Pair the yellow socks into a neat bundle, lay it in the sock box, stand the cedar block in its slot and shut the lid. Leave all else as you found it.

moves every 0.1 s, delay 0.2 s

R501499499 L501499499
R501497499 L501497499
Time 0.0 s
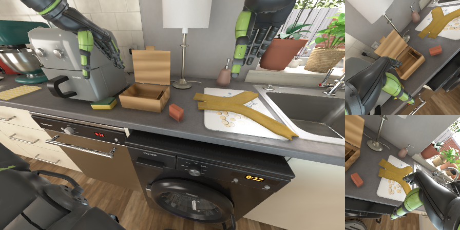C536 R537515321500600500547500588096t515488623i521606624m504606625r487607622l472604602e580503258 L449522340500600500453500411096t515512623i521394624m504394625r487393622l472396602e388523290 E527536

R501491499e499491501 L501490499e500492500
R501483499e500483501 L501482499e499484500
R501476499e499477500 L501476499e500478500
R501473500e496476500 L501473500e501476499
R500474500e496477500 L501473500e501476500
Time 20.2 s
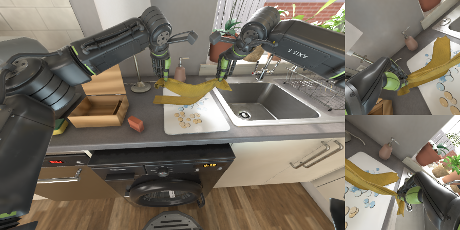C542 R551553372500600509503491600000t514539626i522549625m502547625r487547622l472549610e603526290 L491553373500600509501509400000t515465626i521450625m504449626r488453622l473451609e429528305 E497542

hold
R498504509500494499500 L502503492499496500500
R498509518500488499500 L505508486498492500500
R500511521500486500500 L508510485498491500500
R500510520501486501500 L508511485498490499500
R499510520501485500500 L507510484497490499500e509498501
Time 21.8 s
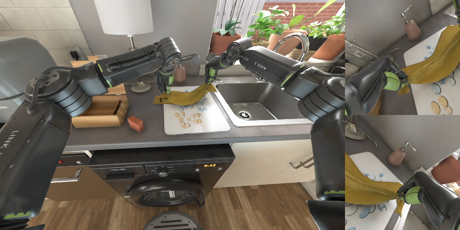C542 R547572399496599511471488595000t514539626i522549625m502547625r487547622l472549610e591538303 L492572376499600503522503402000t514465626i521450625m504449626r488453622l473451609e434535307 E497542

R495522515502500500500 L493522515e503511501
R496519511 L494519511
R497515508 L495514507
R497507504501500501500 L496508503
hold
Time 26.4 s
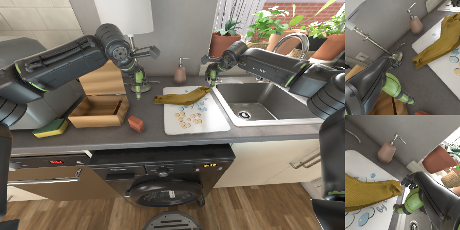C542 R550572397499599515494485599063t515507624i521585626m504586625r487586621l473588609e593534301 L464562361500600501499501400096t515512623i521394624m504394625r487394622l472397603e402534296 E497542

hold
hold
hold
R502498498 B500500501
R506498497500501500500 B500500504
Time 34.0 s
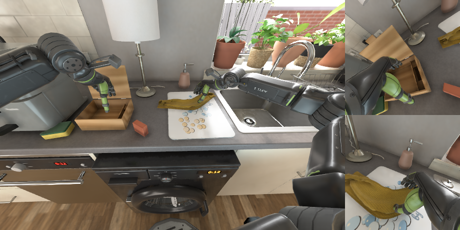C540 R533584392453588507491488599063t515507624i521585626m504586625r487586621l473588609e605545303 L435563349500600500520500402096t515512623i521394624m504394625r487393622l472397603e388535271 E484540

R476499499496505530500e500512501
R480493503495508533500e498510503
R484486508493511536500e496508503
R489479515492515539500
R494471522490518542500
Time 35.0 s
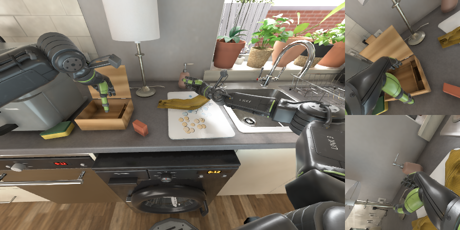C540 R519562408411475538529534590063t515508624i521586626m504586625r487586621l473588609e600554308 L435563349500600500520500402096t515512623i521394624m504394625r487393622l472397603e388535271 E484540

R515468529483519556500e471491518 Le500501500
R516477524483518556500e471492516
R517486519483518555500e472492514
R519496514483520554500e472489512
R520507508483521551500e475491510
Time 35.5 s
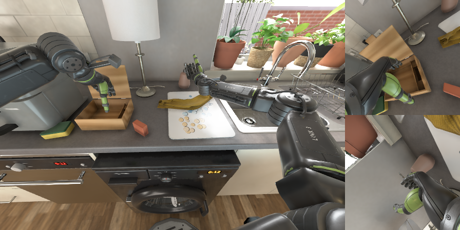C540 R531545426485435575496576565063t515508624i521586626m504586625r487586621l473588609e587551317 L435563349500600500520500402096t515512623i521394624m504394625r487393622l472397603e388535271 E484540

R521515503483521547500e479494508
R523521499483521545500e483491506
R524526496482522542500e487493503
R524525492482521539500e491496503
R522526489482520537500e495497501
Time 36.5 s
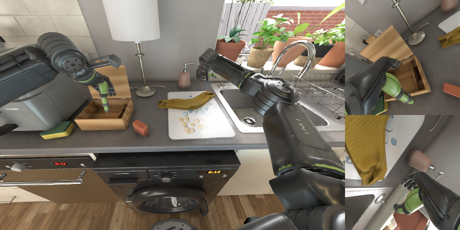C540 R557572422572551548431544557063t515508624i521586626m504586625r487586621l473588609e574545322 L435563349500600500520500402096t515512623i521394624m504394625r487393622l472397603e388534271 E484540

R505508488489513528500e502499499
R503504488490512526500e503500498
R500501490491510524500e501501498
R500498491493509522500e502502500
R499497492494508520500e502500501
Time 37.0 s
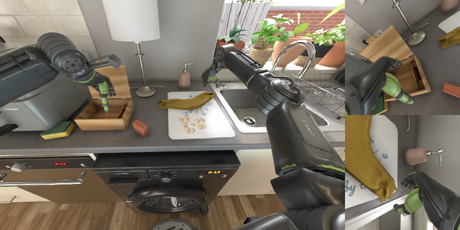C540 R559579415541590518429519568063t515508624i521586626m504586625r487586621l473588609e577544321 L435563349500600500520500402096t515512623i521394624m504394625r487393622l472397603e388534271 E484540

R499496494494507518500e500499499
R499494495495506516500e499499499
R499494495497504513500
R499495496497503510500
R499495497498503508500
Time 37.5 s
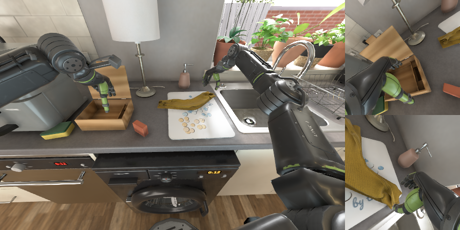C540 R557578412509600504435503576063t515508624i521586626m504586625r487586621l473588609e578544321 L435563349500600500520500402096t515512623i521394624m504394625r487393622l472397603e388534271 E484540

R499496497499502505500
hold
R499498498
R499498498500500500500
hold
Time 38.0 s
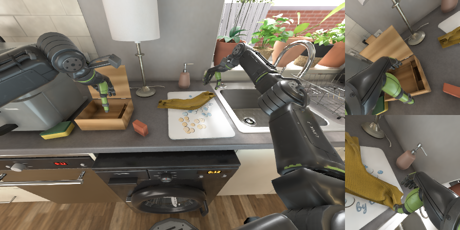C540 R557576411499600501438498578063t515508624i521586626m504586625r487586621l473588609e579545320 L435563349500600500520500402096t515512623i521394624m504394625r487393622l472397603e388534271 E484540

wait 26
R498507500t500506500i500495500m500495500r500495500l500495500
R497515502500500499500
R496519502499500499500i500495500m500495500r500495500l500496500
R496519502t500507500i500497500m500498500
R497517501t499500500i500499500
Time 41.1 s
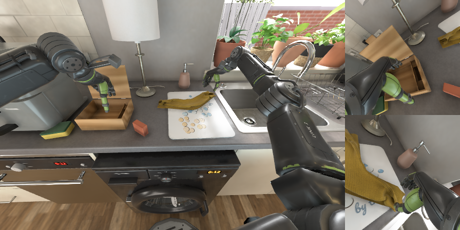C540 R556581412500600501438499578054t515512624i521581626m504581625r487582621l473583609e578546321 L435563349500600500520500402096t515512623i521394624m504394625r487393622l472397603e388534271 E484540

R499515499t500499500
R500512497t500498500
R500508497
R499503498
hold
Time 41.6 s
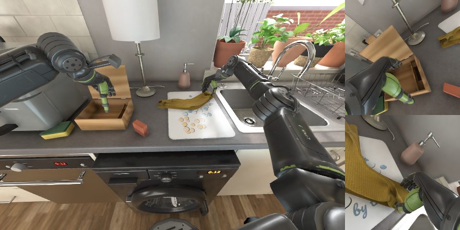C540 R556590413500600500438500578051t515514624i521579626m504580625r487580621l473583609e578551321 L435563349500600500520500402096t515512623i521394624m504394625r487393622l472397603e388534271 E484540

hold
R500500498
R501500497t500505500i500495500m500495500r500495500l500496500
hold
Rt500505500i500495500m500495500r500495500l500496500
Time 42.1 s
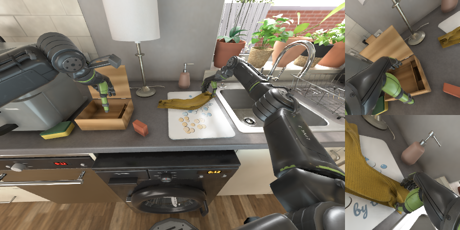C540 R556590413500600500438500578050t515514624i521579626m504580625r487580621l473583609e578552321 L435563349500600500520500402096t515512623i521394624m504394625r487393622l472397603e388535271 E484540

Rt500504500i500494500m500495500r500495500l500496500
Rt500504500i500494500m500495500r500495500l500496500
Rt500504500i500494500m500495500r500495500l500496500
Rt500504500i500494500m500495500r500495500l500496500
Rt500504500i500494500m500495500r500495500l500496500
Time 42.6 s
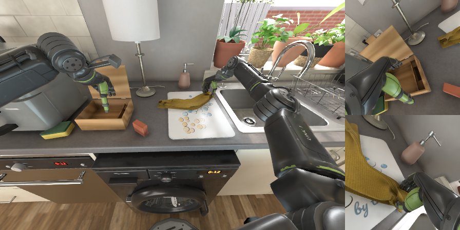C540 R556590412500600500438500578036t515519624i521570626m504571625r487571621l473575609e579552321 L435563349500600500520500402096t515512623i521394624m504394625r487393622l472397603e388535271 E484540

Rt500501500i500494500m500495500r500495500l500496500
Rt500499500i500494500m500495500r500495500l500495500
Ri500494500m500495500r500495500l500495500
Ri500493500m500495500r500495500l500495500
Ri500493500m500495500r500495500l500495500
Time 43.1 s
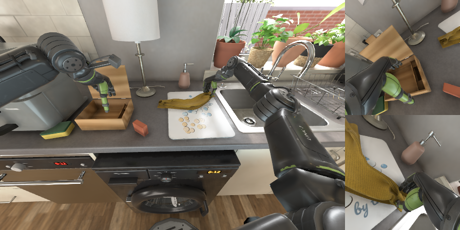C540 R556590412500600500438500578026t515520624i521561626m504563625r487563621l473568609e579552321 L435563349500600500520500402096t515512623i521394624m504394625r487393622l472397603e388535271 E484540

Ri500493499m500495500r500495500l500494500
Ri500492499m500494500r500495500l500494500
Ri500494499m500494500r500495500l500494500
Ri500495499m500494500r500495500l500494500
Rm500494500r500495500l500494500
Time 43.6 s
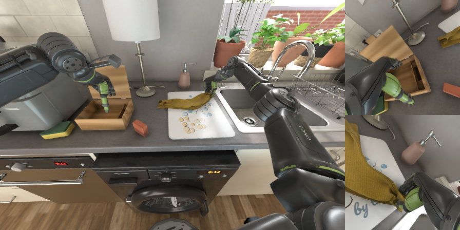C540 R556590412500600500438500578017t515520624i522550625m504555626r487555622l472559610e579552321 L435563349500600500520500402096t515512623i521394624m504394625r487393622l472397603e388535271 E484540

Rt501505500m500499499r500494500l500493500
Rt501517497i499493497m500497498
Rt503528493i498488495m501494497
Rt503533488i497485492m501491496
hold
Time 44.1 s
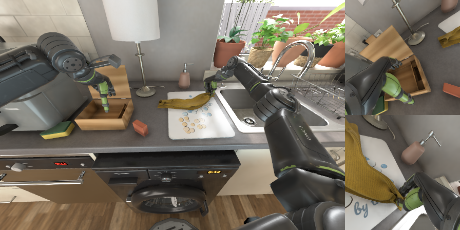C540 R556590412500600500438500578003t515528623i521544624m504548624r487547622l472550610e579552321 L435563349500600500520500402096t515512623i521394624m504394625r487393622l472397603e388535271 E484540

Rm500493496
Rt504529489m500492496
Rm501491496
Rt504530488
hold
Rm502493496
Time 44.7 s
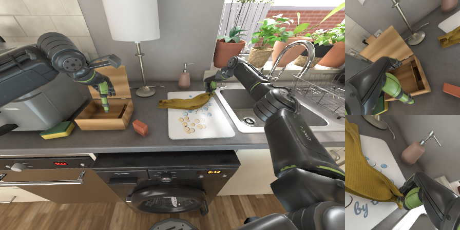C540 R556590412500600500438500578000t515531623i521546624m503546624r487547622l472549610e579552321 L435563349500600500520500402096t515512623i521394624m504394625r487393622l472397603e388535271 E484540

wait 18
R497492498500501499500
R495483497500502499500
R491472496501504500500e503486498
R488465494502506501500i497484492e507483497
R478460490502509502500
R469459487502511502500
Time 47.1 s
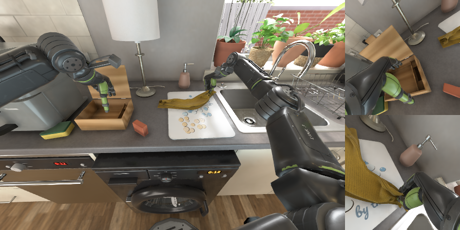C540 R554584412500600500440500580000t515533623i522547624m503545624r487547622l472549610e580549320 L435563349500600500520500402096t515512623i521394624m504394625r487393622l472397603e388534271 E484540

R463463486501512501500
R461468485500513500500
R459474484500514500500
R457481483500514500500
R456487482500514500500e482486504
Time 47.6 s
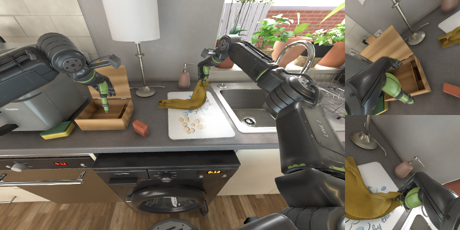C540 R538565406499600503458497591000t515534623i522547625m503545624r487547622l472549610e582540318 L435563349500600500520500402096t515512623i521394624m504394625r487393622l472397603e388535271 E484540

R455493482500514500500e479486504
R456502483500515500500
R456511484500516500500
R459518484499516500500
R464520485498514500500
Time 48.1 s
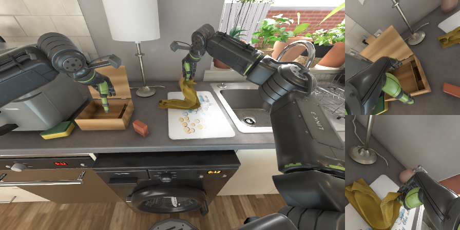C540 R515560398500600503483497599000t515534623i522547625m503545624r487547622l472549610e573533320 L435563349500600500520500402096t515512623i521394624m504394625r487393622l472397603e388535271 E484540

R478513490498508500500
R493504496
hold
hold
hold
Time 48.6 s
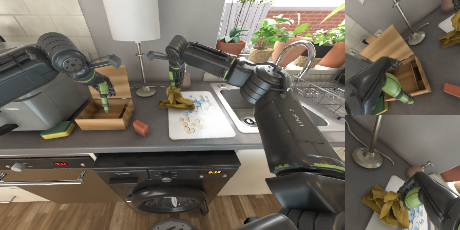C540 R500568392501600501502499600000t514534623i522547625m503545624r487547622l472549610e562534323 L435563349500600500520500402096t515512623i521394624m504394625r487393622l472397603e389535271 E484540

R500499499
hold
R500499500
hold
R500499499
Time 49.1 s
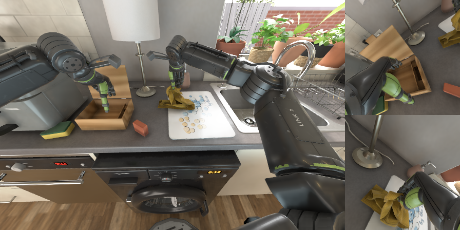C540 R500568392501600501502499600000t514534623i522547625m503545624r487547622l472549610e562534323 L435563349500600500520500402096t515512623i521394624m504394625r487393622l472397603e388535271 E484540

hold
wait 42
R485506497500503497500
R469514495499506493500e457498503
R463519494499507491500
R466520495500506491500
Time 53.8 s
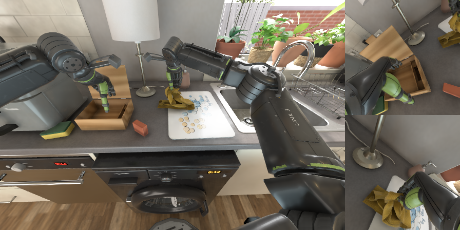C540 R496570392503600501505499600000t514534623i522547625m503545624r487547622l472549610e558534324 L435563349500600500520500402096t515512623i521394624m504394625r487393622l472397603e388534271 E484540

R475522494500505492500
R484521494499504494500
R495518495
R502516495
R504509497
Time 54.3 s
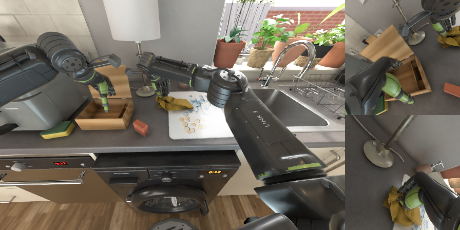C540 R483581390517598498514500599000t514534623i522547625m503545624r487547622l472549610e537537324 L435563349500600500520500402096t515512623i521394624m504394625r487393622l472397603e389534271 E484540

hold
hold
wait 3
R502499499
hold
hold
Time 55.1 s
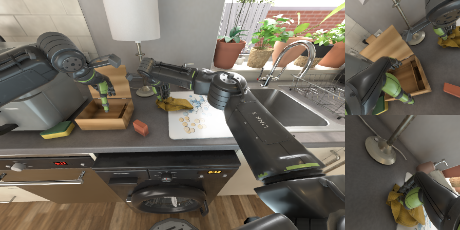C540 R483585389517598498514500599000t514534623i522547625m503545624r487547622l472549610e538539324 L435563349500600500520500402096t515512623i521394624m504394625r487393622l472397603e388534271 E484540

hold
R503499502
R505499505t504526490i497484492m502494496
R504499504500501502500t503519494i498492496m501500498r500505501l499504500
R502498501501500504500t502510498i499502500m501506500r500507500l500506500
R502497499501499505500t501489501i500521501m500524502r499519500l500522500
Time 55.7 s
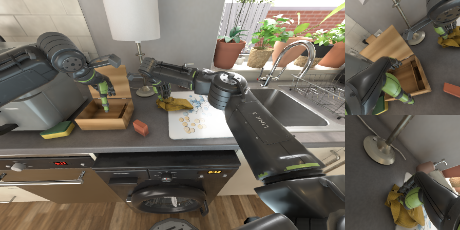C540 R485585390517598498514500599000t514534623i522547625m503545624r487547622l472549610e538539324 L435563349500600500520500402096t515512623i521394624m504394625r487393622l472397603e389534271 E484540

R502494499501498505500t501496502i500515501m501511501r500509500l500508500
R503484499501495506500t500485501i500519499m501515499r501513500l501512499e515492500
R505474498500492508500t500483500i500517499m501514499r501515500l500515500
R512468493500488508500t500486500l500514500
R519469489500485506500t500492500m500510500r500510500l501511499
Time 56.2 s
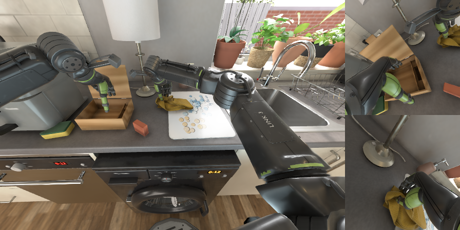C540 R485582391509600500511499599022t515528625i521567626m504564625r487563622l472565610e544538325 L435563349500600500520500402096t515512623i521394624m504394625r487393622l472397603e388534271 E484540

R521473487500483503500r500506500
R519480487500483501500
R511489492500489500500
R504495496
hold
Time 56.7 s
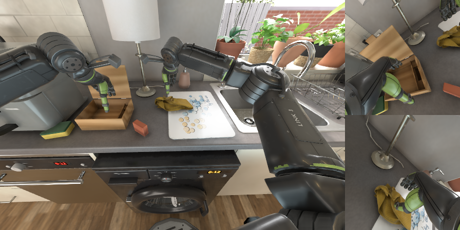C540 R493568386500600501484499599051t515514624i521580625m504580625r488580622l473582609e563534323 L435563349500600500520500402096t515512623i521394624m504394625r487393622l472397603e388534271 E484540

R500499499
hold
hold
hold
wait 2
R500499499
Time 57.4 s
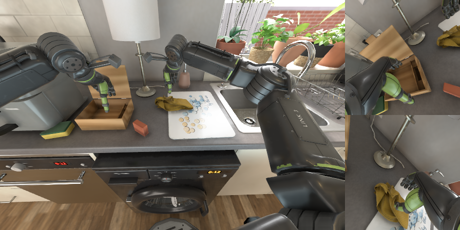C540 R494567385500600500480500598051t515514624i521580625m504580625r488580622l473583609e564534323 L435563349500600500520500402096t515512623i521394624m504394625r487393622l472397603e388534271 E484540

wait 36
R506501498500492500500t500501500r500499500l500499500
R511502497500484500500i500499500m500499500
R514503497500482500500
R514503497500482500500e519506496
R514503496500481500500
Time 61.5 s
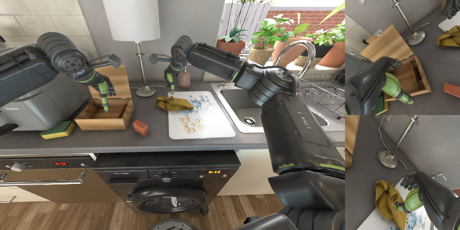C540 R497568385500600500466500594050t515515624i521580625m504580625r488580622l473582609e568536322 L435563349500600500520500402096t515512623i521394624m504394625r487393622l472397603e388534271 E484540

R513502496500481500500
R513503497499482500500
R513503497499482500500
R513503497500481500500
R512504497500481500500
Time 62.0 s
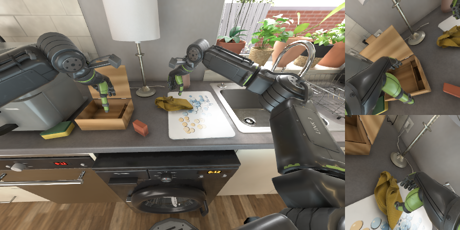C540 R504570383500600500436500577049t515515624i521579625m504579625r488580622l473582609e577540320 L435563349500600500520500402096t515512623i521394624m504394625r487393622l472397603e388535271 E484540

R512505497500482501500
R511508497500483501500
R511510498500483500500
R510510498500483500500
R510510497500483500500
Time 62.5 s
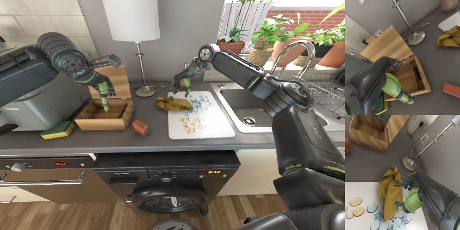C540 R510574382500600500414500551049t515515624i521579625m504579625r488580622l473582609e582546319 L435563349500600500520500402096t515512623i521394624m504394625r487393622l472397603e388535271 E484540

R511509497500483500500e499506500
R511509497500483500500e498505500
R510508497500483501500e496504502
R510508496500483501500e494504504
R509510496501484500500
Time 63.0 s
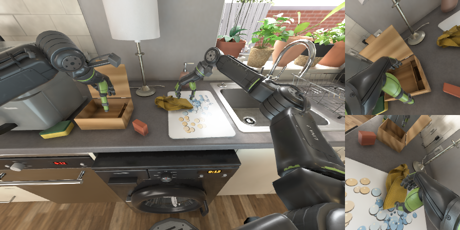C540 R516579381499600500402499521049t515515624i521579625m504579625r488580622l473582609e582549320 L435562349500600500520500402096t515512623i521394624m504394625r487393622l472397603e388534271 E484540

R506517496500490499500
R503520497500496500500
R501518499
R501513499
R500506499
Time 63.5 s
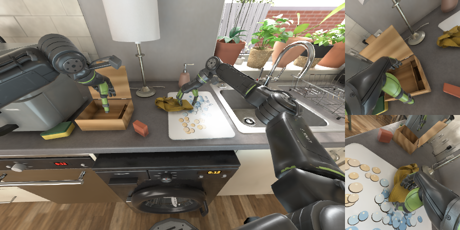C540 R520589380498600500400498502049t515515624i521579625m504579625r488580622l473582609e581554320 L435564349500600500520500402096t515512623i521394624m504394625r487393622l472397603e388535271 E484540

R501505499m500500501
Ri500500501r500500499
hold
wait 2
Rm499500501
hold
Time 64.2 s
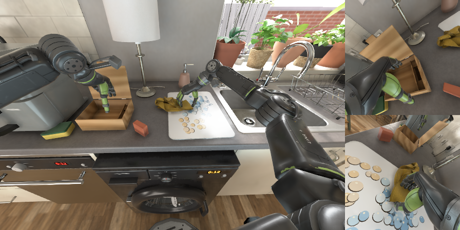C540 R519590381497600500400497502049t515515624i521579626m504579625r488579621l473582609e582556320 L435564350500600500520500402096t515512623i521394624m504394625r487393622l472397603e388535271 E484540

R501504499499501501500
R502503499500501505500t500504500i500496500m500497501r500497501l500495500
R502503499500500505500t500505500i500494500m500495500r500495501l500494500
Rt500505500m500494500l500494500
Rt500504500i500494500m500494500r500495500l500494500
Rt500504500i500493500m500494500r500494500l500494500
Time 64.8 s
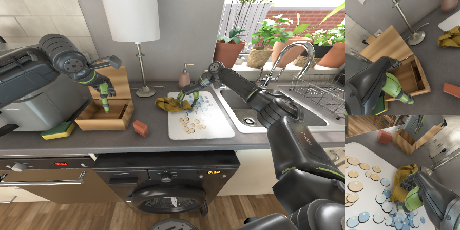C540 R519590380490599500401490502042t515518624i521575626m504575626r488576622l473577609e584558319 L435564349500600500520500402096t515512623i521394624m504394625r487393622l472397603e388535271 E484540

Rt500504500i500493500m500494500r500494500l500494500
Rt500504500i500492500m500494500r500494500l500495500
Rt500505500i500492499m500494500r500494500l500495500
Rt500505500i500492499m500494500r500494500l500495500
Rt500505500i500492499m500494500r500494500l500495500
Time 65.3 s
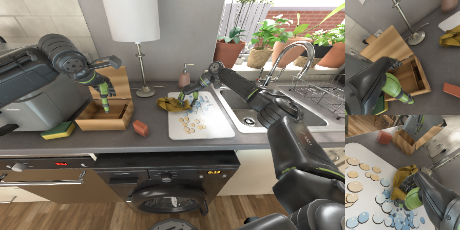C540 R519590380490599500401490502028t515524625i521568626m504567626r488567622l472567609e584558319 L435564349500600500520500402096t515512623i521394624m504394625r487393622l472397603e388535271 E484540

Rt500505500m500494500r500494500l500496500
Rt500505500i500494500m500494500r500494500l500496500
Rt500506500i500494500m500494500r500494499l500496500
Rt500506500i500493500m500494500r500494499l500496500
Rt500507500i500497499m500494500r500495500l500496500
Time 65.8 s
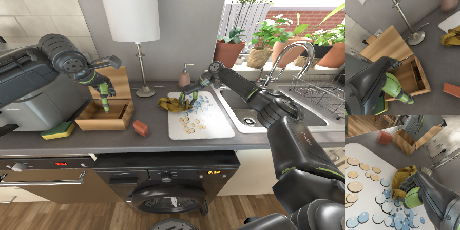C540 R519590380490599500401490502014t515531625i521560626m504559626r488557622l472560609e584558319 L435564349500600500520500402096t515512623i521394624m504394625r487393622l472397603e388535271 E484540

Rt500507499m500494499r500496500l500495500
Rt500508499m500493499r500495500l500495500
Rt500504499m500493499r500495500l501495500
Rt500511497i500494498m501496498r500498500
Rt502524491i499487496m501493496r500499500l500497500
